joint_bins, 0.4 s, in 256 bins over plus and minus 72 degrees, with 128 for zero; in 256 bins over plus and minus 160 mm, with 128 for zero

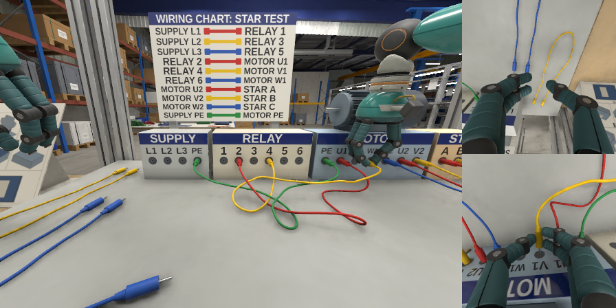R joints 86 67 -63 81 88 -89 -52, 572 -324 75, 6 -1 -100, 10 99 -1, 7, tips 0 -12 145, 12 12 147, -12 12 147. L joints 86 93 -59 123 94 -82 -36, 437 307 143, 22 -1 -98, -1 100 -1, 22, tips 0 20 145, 12 -19 147, -12 -19 146. Torso joints 452. Base. Head 0 15. Camera 199 0 185, 97 0 -26, 0 -100 0

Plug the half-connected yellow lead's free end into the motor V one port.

126 127 128 125 127 130 117 0 128 128 128 128 128 128 128 128 128 128 128 128 128 128 128 128 46 128 128 128 128 128 128 128 128 128 128 128 128 128 128 128
